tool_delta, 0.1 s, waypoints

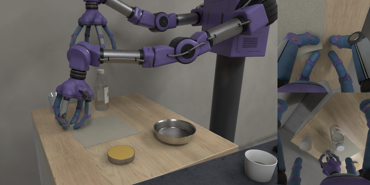R -219 126 1155, 0 100 0, 51 0 -86, 195, tips 0 -110 179, 109 0 179, 0 109 179, -109 0 179. L -268 379 832, -21 97 -12, -21 -17 -96, 38, tips 0 29 179, 28 0 178, -1 -28 178, -30 0 179. Camera 401, 0 29 96, 100 0 0

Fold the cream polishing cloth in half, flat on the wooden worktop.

R500500500 L510500502500500499492t500495500i498500500m501504501r505500500
